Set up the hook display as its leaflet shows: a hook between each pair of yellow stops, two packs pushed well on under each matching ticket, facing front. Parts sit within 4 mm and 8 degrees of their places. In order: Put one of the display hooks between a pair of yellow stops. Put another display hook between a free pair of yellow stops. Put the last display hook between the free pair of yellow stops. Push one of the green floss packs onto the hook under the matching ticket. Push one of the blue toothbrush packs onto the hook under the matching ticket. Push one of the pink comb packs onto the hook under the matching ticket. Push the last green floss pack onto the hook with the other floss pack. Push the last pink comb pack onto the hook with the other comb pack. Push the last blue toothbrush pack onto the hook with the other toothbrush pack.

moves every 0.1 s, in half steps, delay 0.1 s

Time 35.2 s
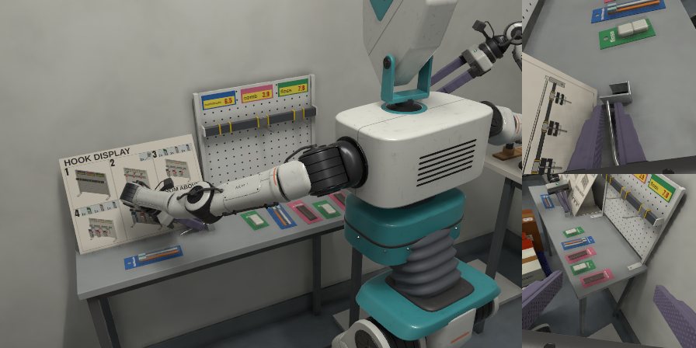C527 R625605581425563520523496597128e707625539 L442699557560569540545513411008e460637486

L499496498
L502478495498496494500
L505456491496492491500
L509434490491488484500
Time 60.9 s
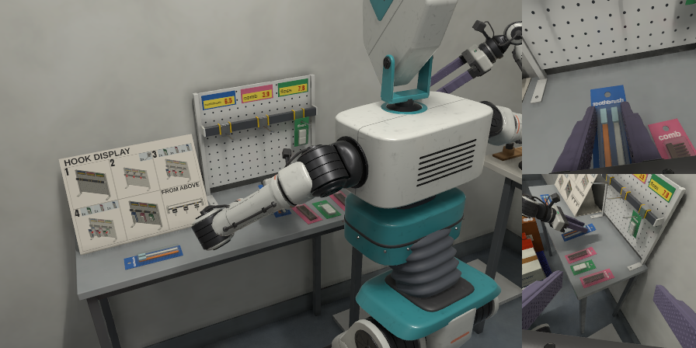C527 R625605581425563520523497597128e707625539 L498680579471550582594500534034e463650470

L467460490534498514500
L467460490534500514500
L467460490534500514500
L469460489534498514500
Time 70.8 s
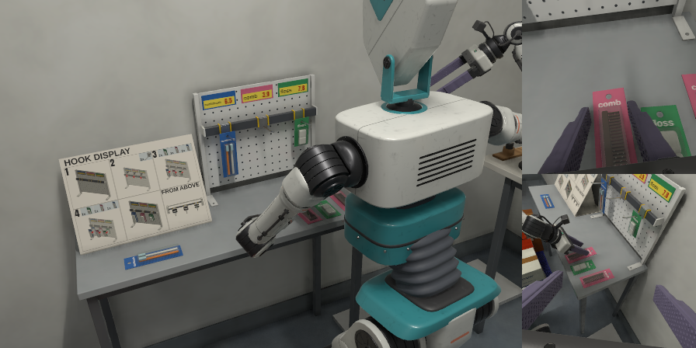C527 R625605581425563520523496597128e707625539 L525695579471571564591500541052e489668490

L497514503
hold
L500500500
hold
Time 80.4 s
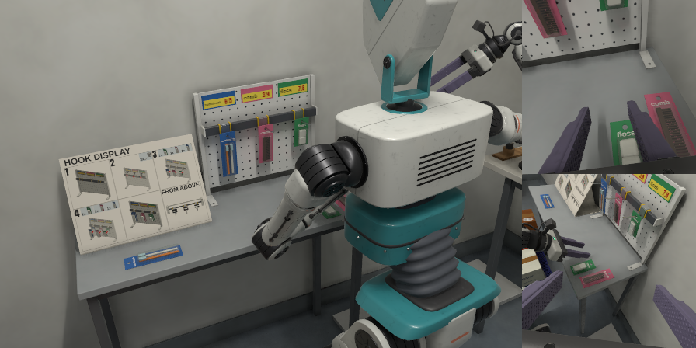C527 R625605581425563520523496597128e707625539 L541682578471558576594500535052e500672493

L530524478479500492500
L520514485485500496500
hold
L502500499
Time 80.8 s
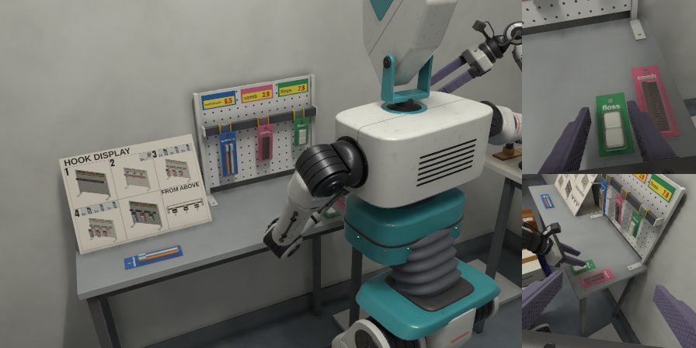C527 R625605581425563520523496597128e707625539 L547687574475571566594500535052e507674495

hold
hold
hold
hold
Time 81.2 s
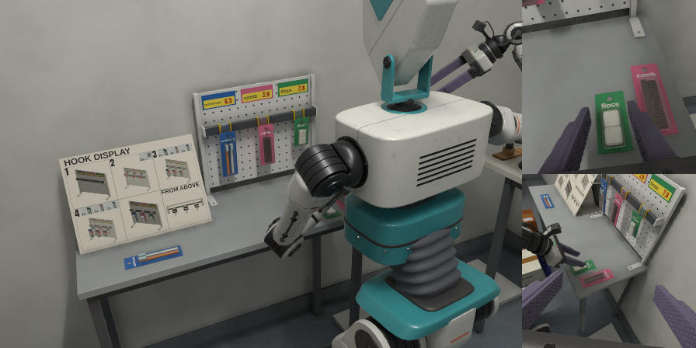C527 R625605581425563520523496597128e707625539 L548687573476572565594500535052e507674495

hold
hold
hold
hold
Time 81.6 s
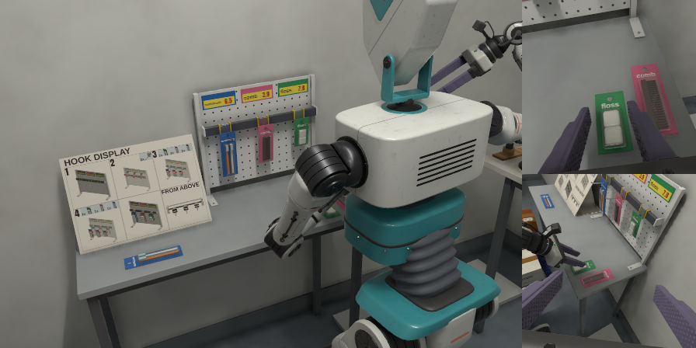C527 R625605581425563520523496597128e707625539 L548687573476572565594500535052e507674495

hold
L498516505
L496532511
L495542513
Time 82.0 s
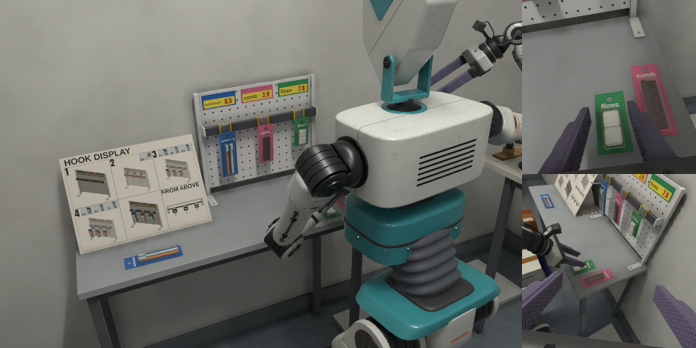C527 R625605581425563520523496597128e707625539 L547688574476572565594500535052e507674495

L496544515
L495538513
L497528508
L500514504
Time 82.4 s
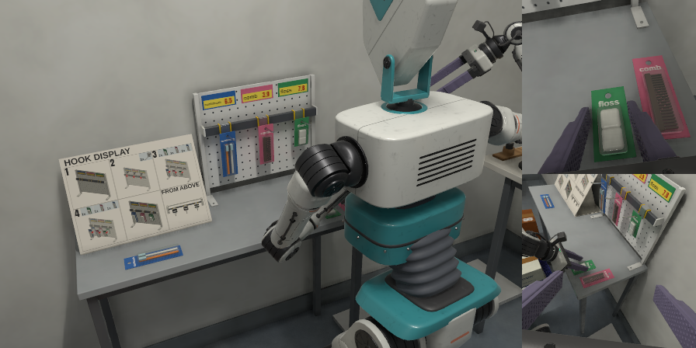C527 R625605581425563520523497597128e707625539 L546697577475572565594500535052e505674492

hold
L500500500
hold
L500500500500500500476
hold
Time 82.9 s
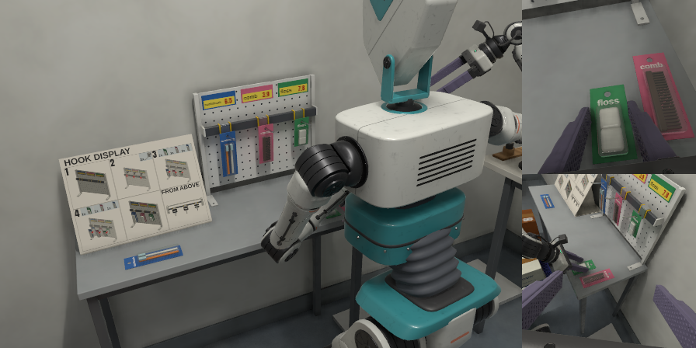C527 R625605581425563520523496597128e707625539 L546699577476572565594500535052e505675492

hold
hold
hold
hold
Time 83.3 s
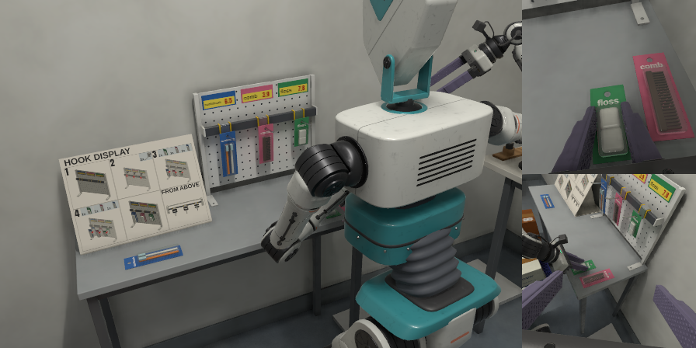C527 R625605581425563520523496597128e707625539 L546699577475572565594500535034e505675492

L500496500
L500478500504500500500
L499454503510500502500
L498434510518500507500
L496424517526500511500
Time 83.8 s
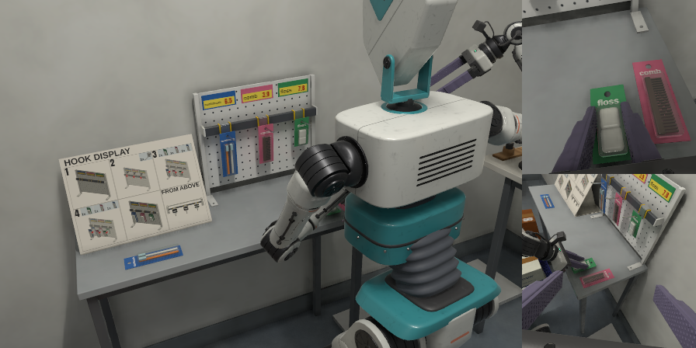C527 R625605581425563520523496597128e707625539 L546694578475569568594500535034e504674493

L494434522532500513500
L496452526533498512500
L495458528534498514500
L495460528534500514500
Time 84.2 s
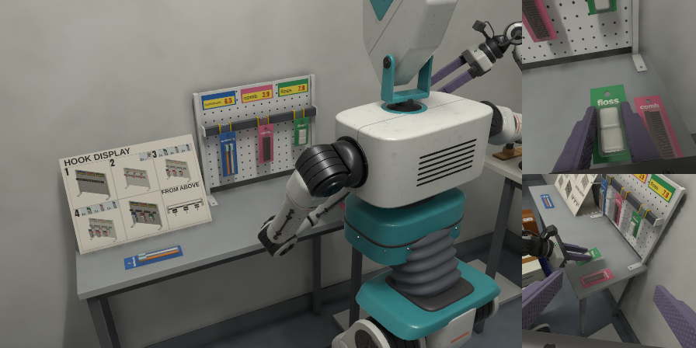C527 R625605581425563520523496597128e707625539 L545680582470550581594500535034e503672496

L496460526534500514500
L495460524534500514500
L495460524533500512500
L498460525533500512500
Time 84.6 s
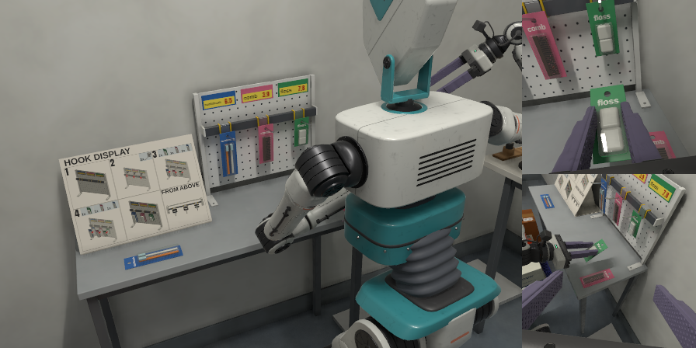C527 R625605581425563520523496597128e707625539 L544671588465524591593501536034e501671497

L498458525536500513500
L497458523536500513500
L496460521533500512500
L498460520532500513500
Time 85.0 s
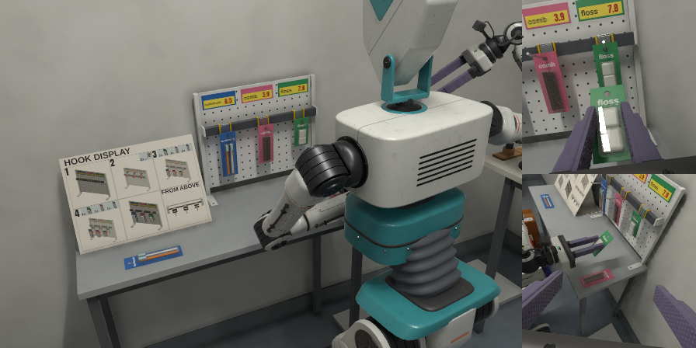C527 R625605581425563520523496597128e707625539 L543662593464496593593500536034e500669499

L495458524532500513500
L492460527531500511500
L493468525524500509500
L495476519516500506500
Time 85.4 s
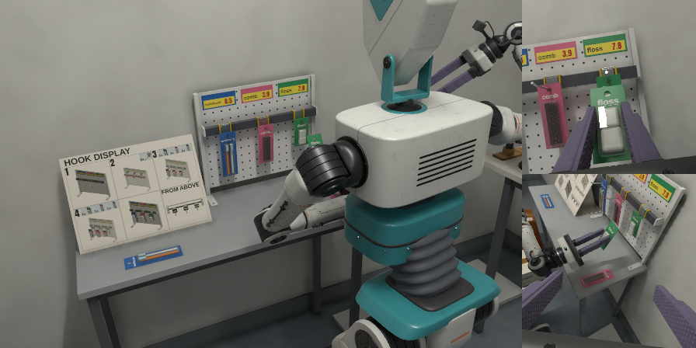C527 R625605581425563520523496597128e707625539 L542653599465471589593500536034e500667503

L496486511508500503500
hold
hold
hold
